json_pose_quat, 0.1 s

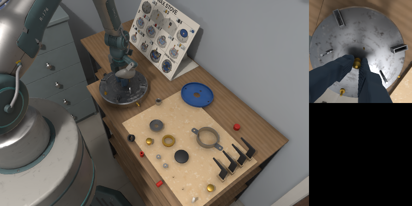R 499 202 67, 0 0 -100, 1 -100 0, 16. Camera 70 -460 893, 43 45 -78, 72 -69 -1
{"arm": {"position": [0.499, 0.202, 0.067], "rotation": [0.001, -1.000, -0.004, -0.002], "gripper": 0.016}}

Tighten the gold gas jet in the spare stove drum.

{"arm": {"position": [0.497, 0.203, 0.065], "rotation": [0.001, -0.995, 0.100, -0.002], "gripper": 0.012}}
